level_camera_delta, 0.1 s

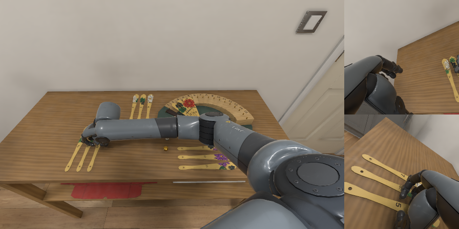R -322 565 362, 0 100 -3, -97 1 23, 11, tips 17 27 108, 26 66 109, 6 44 75, -13 40 67. L -487 273 206, 0 100 0, 42 0 -91, 96, tips 17 13 122, 29 -106 123, 6 -107 125, -18 -107 121. Base. Head -25 46. Camera 569, 0 72 70, 100 0 0

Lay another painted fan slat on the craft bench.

R501490500500500500499t500500500i500500500m500500500r500500500 L500500500 B500500500
